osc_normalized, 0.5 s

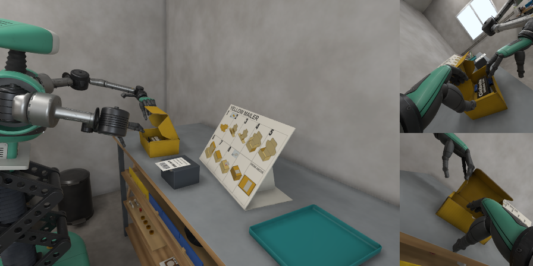R 504 10 844, 60 -5 -80, 79 -6 60, 96, tips 15 -12 123, 21 105 124, 4 106 125, -12 107 122, -28 103 103. L 621 98 932, -2 -55 -84, 3 84 -55, 57, tips 15 -11 125, 21 -83 126, 4 -83 125, -13 -83 122, -27 -83 111. Base. Camera 162 -1105 1224, 54 79 -29, 83 -55 4

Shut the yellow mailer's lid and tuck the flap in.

[0.000, 0.000, 0.000, 0.000, 0.000, 0.000, -1.00, 0.000, 0.000, 0.000, 0.000, 0.000, 0.000, 0.000, 0.000, 0.000, 0.000, 0.000, 0.000, 0.000, 0.000, 0.000, 0.015, -0.038, -0.061, 0.000, 0.000, 0.000, -0.19, 0.000, 0.000, 0.000, 0.000, 0.000, 0.000, 0.000, 0.000, 0.000, 0.000, 0.000, 0.000, 0.000, 0.000, 0.000, 0.000, 0.000, 0.000]
